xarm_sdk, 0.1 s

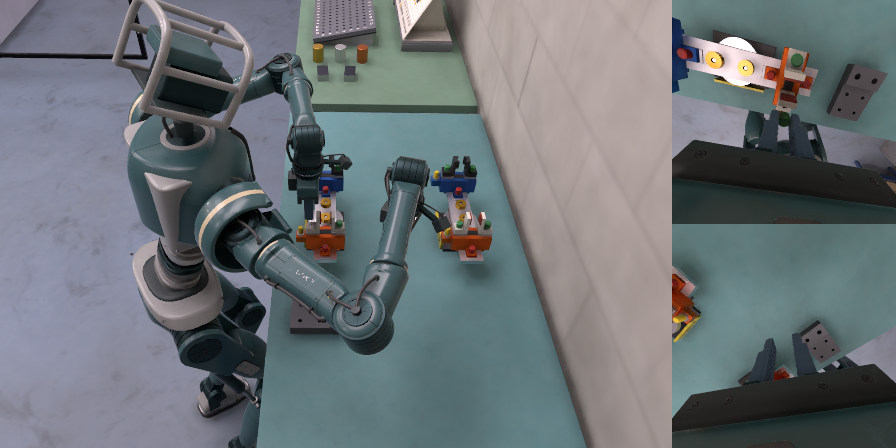R 337 -343 224, -1 0 -100, -85 -53 1, 24. L 254 -104 182, 0 0 -100, -51 -86 0, 15. Base. Camera -212 -964 1110, 38 60 -70, 85 -52 2
right.set_servo_cartesian([336.6, -343.3, 223.7, 179.7, 0.3, -58.3])
right.set_gripper_position(187)
left.set_servo_cartesian([253.8, -103.5, 181.5, -179.8, 0.0, -30.8])
left.set_gripper_position(117)
base.move(0.0, 0.0, 0.0)

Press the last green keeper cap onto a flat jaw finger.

right.set_servo_cartesian([336.7, -343.1, 223.7, 179.7, 0.3, -58.3])
left.set_servo_cartesian([254.3, -102.7, 163.5, -179.6, 0.3, -30.5])
left.set_gripper_position(0)
base.move(0.1, 0.1, 0.0)
